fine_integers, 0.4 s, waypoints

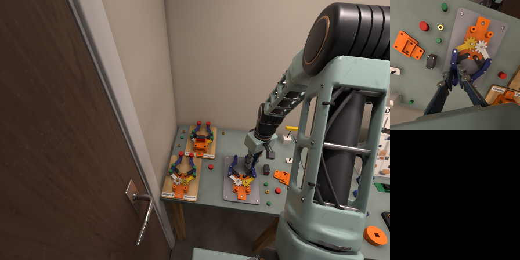R 476 -28 857, 0 0 -100, -52 85 0, 14. Base. Camera -1 146 1537, 68 10 -73, 14 -99 0
47610,-2836,85742,8504,-30222,-32,1406,0,0,0

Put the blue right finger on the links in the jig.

47608,-2792,85138,8508,-30235,-24,860,-3,-11,0
